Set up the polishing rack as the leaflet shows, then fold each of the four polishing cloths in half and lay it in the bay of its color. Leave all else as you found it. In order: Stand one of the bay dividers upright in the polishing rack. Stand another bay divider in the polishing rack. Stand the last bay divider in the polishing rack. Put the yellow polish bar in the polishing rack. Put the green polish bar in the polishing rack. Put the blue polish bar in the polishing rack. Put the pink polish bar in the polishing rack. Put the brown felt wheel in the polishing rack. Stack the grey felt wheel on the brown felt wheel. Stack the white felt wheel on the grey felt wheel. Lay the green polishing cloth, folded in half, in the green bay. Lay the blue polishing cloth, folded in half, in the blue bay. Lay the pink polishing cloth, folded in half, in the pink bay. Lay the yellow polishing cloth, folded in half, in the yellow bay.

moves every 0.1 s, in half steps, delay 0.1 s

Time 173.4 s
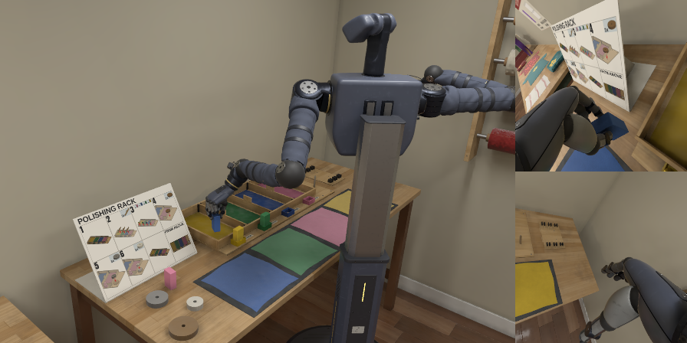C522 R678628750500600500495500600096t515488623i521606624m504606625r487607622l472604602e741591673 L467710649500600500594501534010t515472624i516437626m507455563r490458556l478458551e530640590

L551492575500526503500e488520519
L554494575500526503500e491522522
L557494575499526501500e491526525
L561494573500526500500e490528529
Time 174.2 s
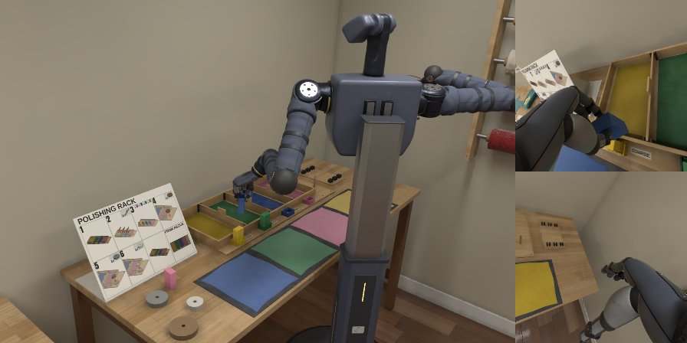C522 R678628750500600500495500600096t515488623i521606624m504606625r487607622l472604602e741591673 L494706685495600499600505492011t515472624i516437626m507455562r490458556l478458551e525653603

L562500569501526501500t503485496r499499500e497534543
L563502567500526503500e498534547
L565500566499526501500e500534551
L565498566500526500500e503532554
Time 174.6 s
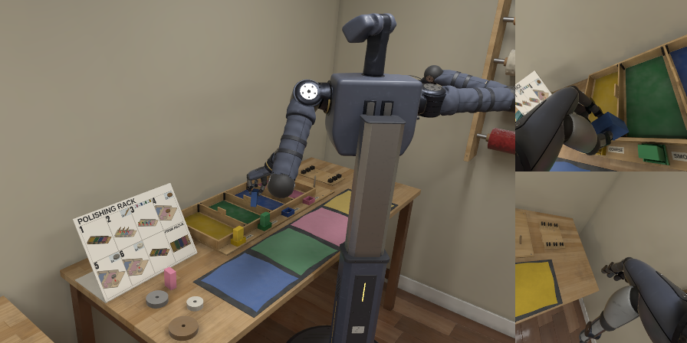C522 R678628750500600500495500600096t515488623i521606624m504606625r487607622l472604602e741591673 L506707698493600500597506475011t516472624i516437626m507455562r490458556l478458551e525659611

L563498567500526500500e507532555
L565498569500526503500e510530557
L570498565500524503500e512528559
L571498561500524500500
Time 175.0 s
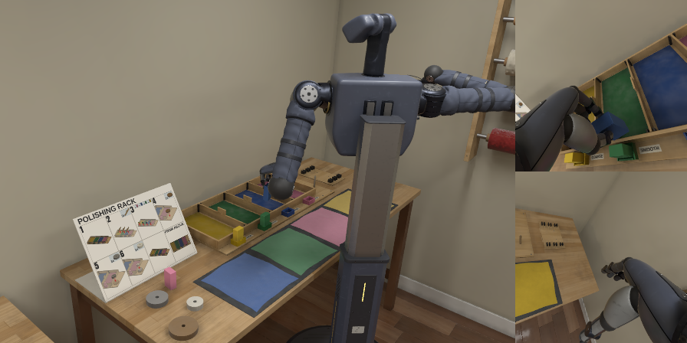C522 R678628750500600500495500600096t515488623i521606624m504606625r487607622l472604602e740591673 L522706715491600501588508454010t516472624i516437626m507455562r489457556l478458551e527668627

L572500554500526500500t501486496
L575502548499524501500
L576510544500516500500e516516554
L572524540e510514557
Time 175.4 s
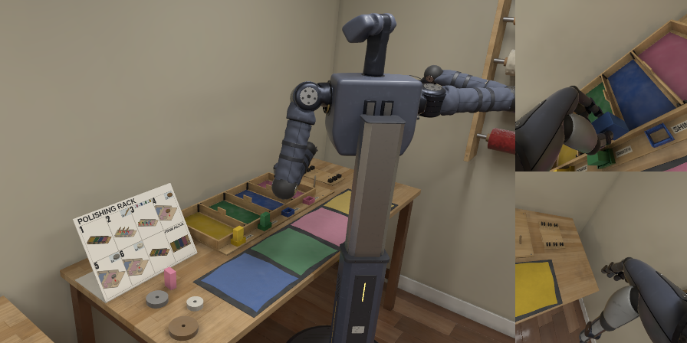C522 R678628750500600500495500600096t515488623i521606624m504606625r487607622l472604602e740591673 L539707727490600501579509439011t516472624i516437626m507455562r489457556l478458551e532672639

L547550529500502500500e501508541
L522572514e486500525
L504568504e484498512
L499548501501500499500e493500505
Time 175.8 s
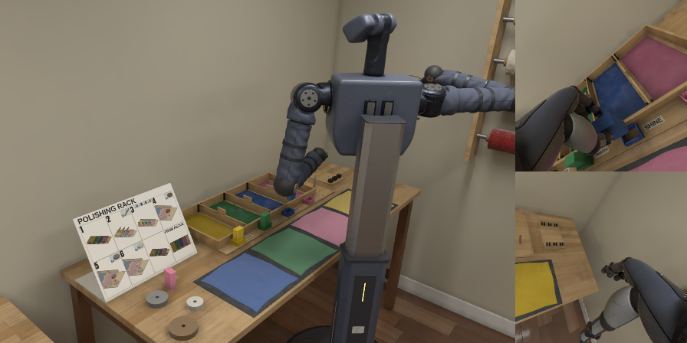C522 R678628750500600500495500600096t515488623i521606624m504606625r487607622l472604602e740591673 L548719733490599501578509438011t516472624i516437626m507455562r489457556l478458551e531673646

L499524501
hold
hold
hold
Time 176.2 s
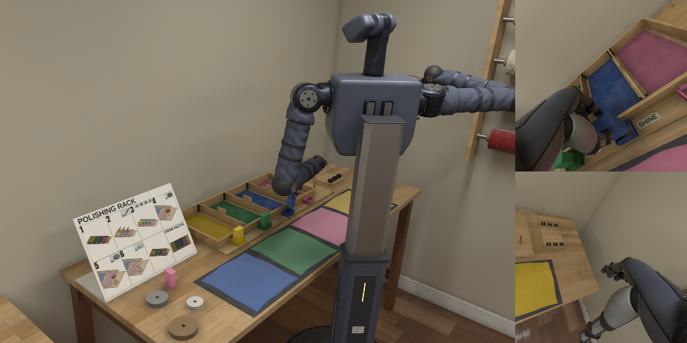C522 R678628750500600500495500600096t515488623i521606624m504606625r487607622l472604602e740591673 L547724733490600502578509438011t516472624i516437626m507455562r489457556l478458551e530673646

L497502500
L493506499500502497500
L492508500500502494500
L490510502500502494500
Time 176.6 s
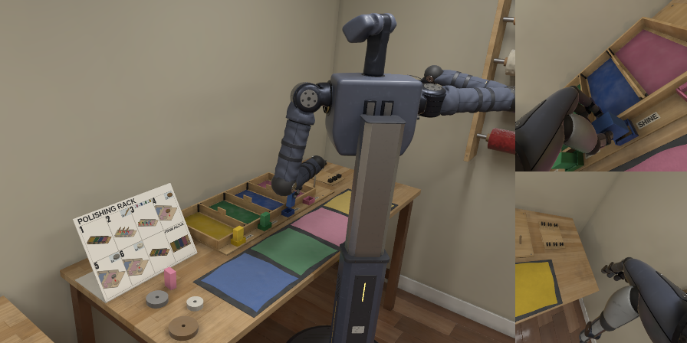C522 R678628750500600500495500600096t515488623i521606624m504606625r487607622l472604602e740591673 L547725733492600502577507437011t516472624i516437626m507455562r489457556l478458551e529673646

L489512501500504494500t500486496i502515495
L489512501501504493500
L490508499500502494500
L493506499500502497500
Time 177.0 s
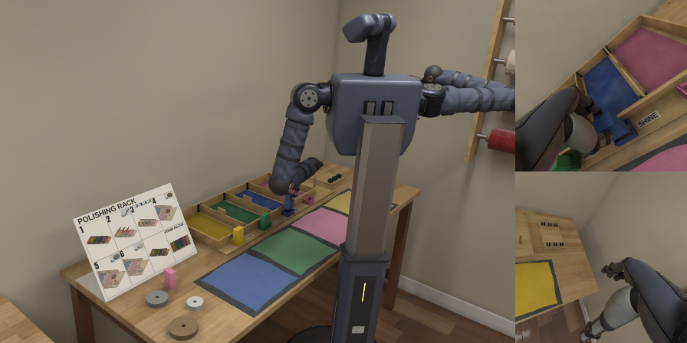C522 R678628750500600500495500600096t515488623i521606624m504606625r487607622l472604602e741591673 L545727733496600502576504435010t516472624i516437626m507455562r489457556l478458551e527672645

hold
hold
hold
L500502500
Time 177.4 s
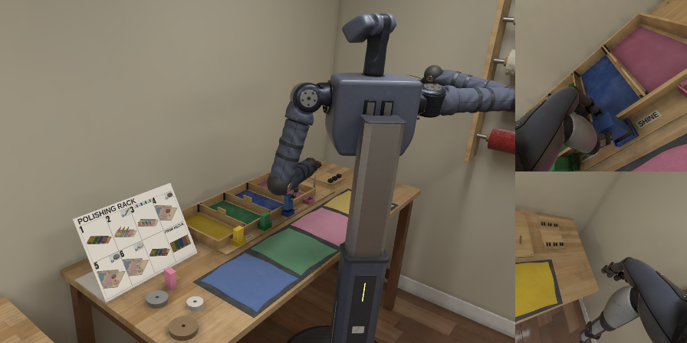C522 R678628750500600500495500600096t515488623i521606624m504606625r487607622l472604602e741591673 L544728733498600502576503435010t516472624i516437626m507455562r489457556l478458551e526672644

L500506500
L500508500
L500508500
L500508500
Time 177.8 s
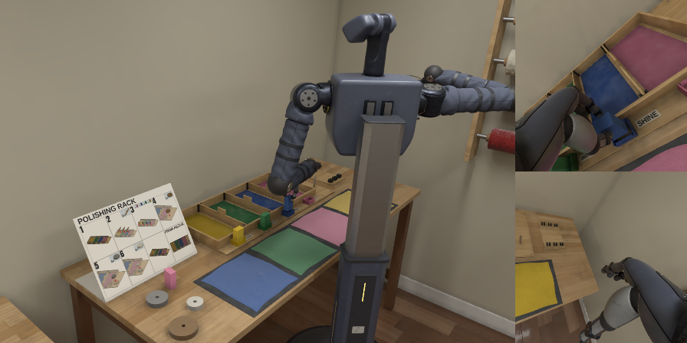C522 R678628750500600500495500600096t515488623i521606624m504606625r487607622l472604602e741591673 L544730733498600502576503435010t516472624i516437626m507455562r489457556l478458551e526672644

L501510501
L501510501
L500510500
L499510499
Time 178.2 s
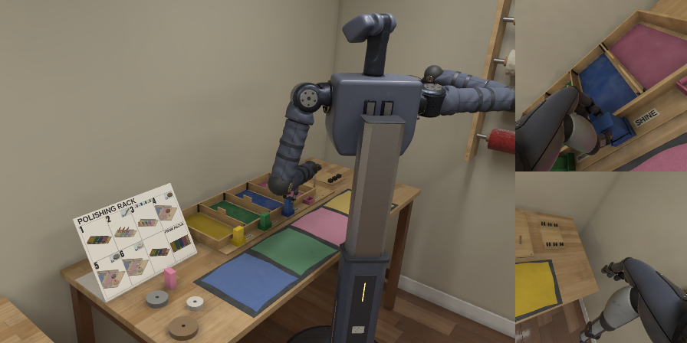C522 R678628750500600500495500600096t515488623i521606624m504606625r487607622l472604602e741591673 L544732734498600502576503435010t516472624i516437626m507455562r489457556l478458551e527672645

L499510501
L499510501
L500508500
L500506500
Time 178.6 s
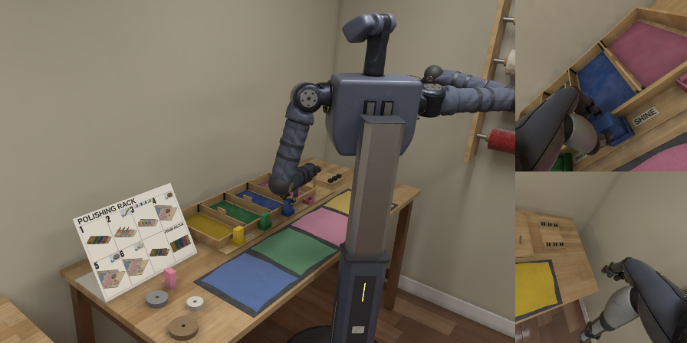C522 R678628750500600500495500600096t515488623i521606624m504606625r487607622l472604602e741591673 L544734734498600502576503435010t516472624i516437626m507455562r489457556l478458551e527672645

L500508500
L500506500
hold
hold
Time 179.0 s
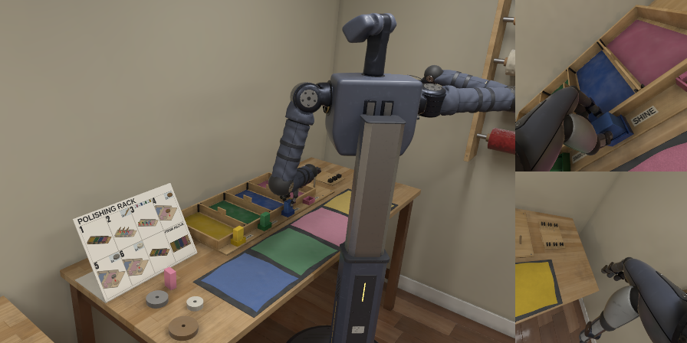C522 R678628750500600500495500600096t515488623i521606624m504606625r487607622l472604602e741591673 L544736734498600502576503435012t515472624i515437626m507455562r489457556l478458551e528673645

L500502500t500493499i501508498
Lt500501500i500501500
Lt500502500i500498500
Lt500502500i500497500
Lt500503500i500496500
Lt500507500i500491500m500500502r500501502l500501501
Lt500510500i500489500m500502507r500501504l501503503
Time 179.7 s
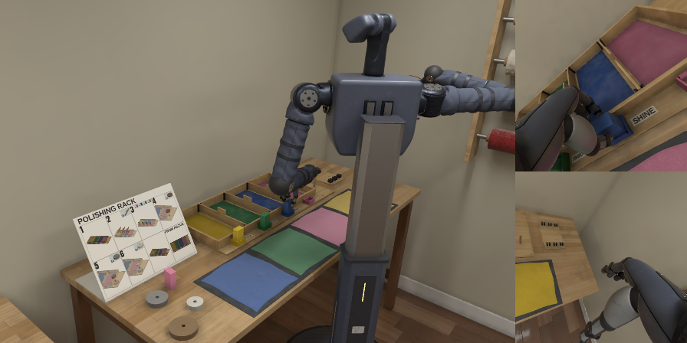C522 R678628750500600500495500600096t515488623i521606624m504606625r487607622l472604602e741591673 L544736734498600502576503435016t515475624i515433626m507455562r489457556l478458551e528673645

Lt500508500m500502508l501502505
Lt500504500m500501507r500501506l501501503
L500500500m500499505l500500502
Lm500499504r500501505l500500502
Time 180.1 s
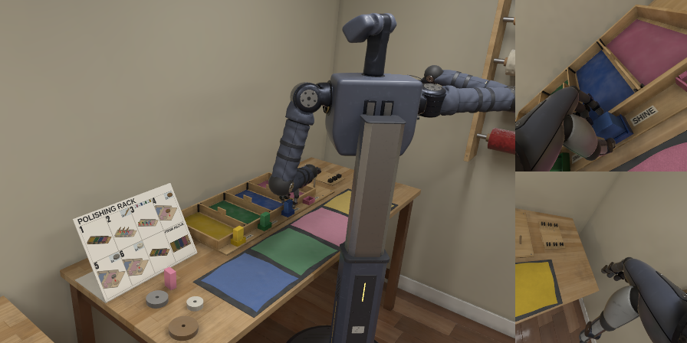C522 R678628750500600500495500600096t515488623i521606624m504606625r487607622l472604602e741591673 L544736734498600502576503435028t515483624i515423626m507457571r490459562l479461555e528673645

Lr500500502
Lr500500502
Ll500500502
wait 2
L497478500l501500501
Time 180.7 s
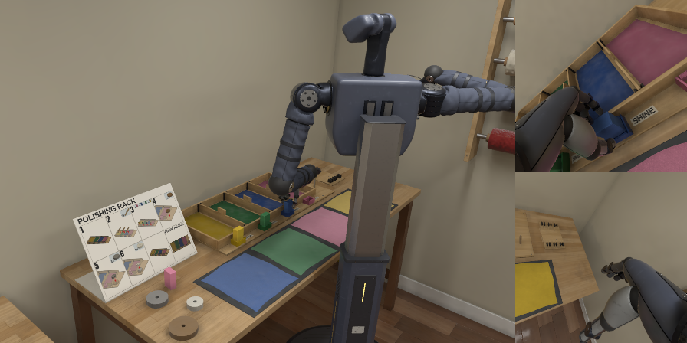C522 R678628750500600500495500600096t515488623i521606624m504606625r487607622l472604602e741591673 L544736734498600502576503435029t515484624i515423626m507456574r490459566l478461559e528673645

L489454498
L468438482e462486479
L448434465e444476463
L435448455e441470452
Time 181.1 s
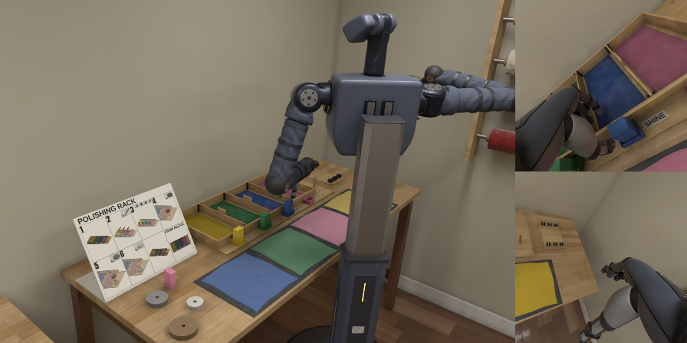C522 R678628750500600500495500600096t515488623i521606624m504606625r487607622l472604602e741591673 L538723730497600502576503435029t515484624i515423626m507456574r490459566l479461559e520670640

L431466449499498499500e442464448
L429478444499490499500e453462445
L430486440500480500500e466464442
L431490436500474500500
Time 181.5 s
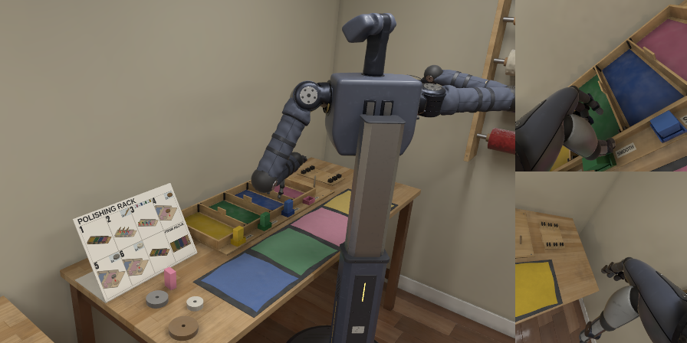C522 R678628750500600500495500600096t515488623i521606624m504606625r487607622l472604602e740591673 L524718719498600502579502439029t515484624i515423626m507456574r490459566l479461559e511663631

L432492432500472500500
L432496429500472500500
L434500427499472501500
L433502424499472501500e491458447
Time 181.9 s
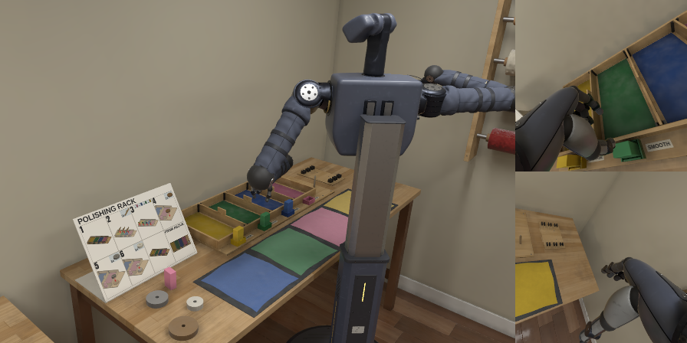C522 R678628750500600500495500600096t515488623i521606624m504606625r487607622l472604602e740591673 L509717704498600502590502457029t515484624i515423626m507456574r490459566l479461559e507655618

L435500423500472500500e491454447
L438498423499472499500e500456449
L442498424499470499500e507458453
L443500422500470500500e510460456
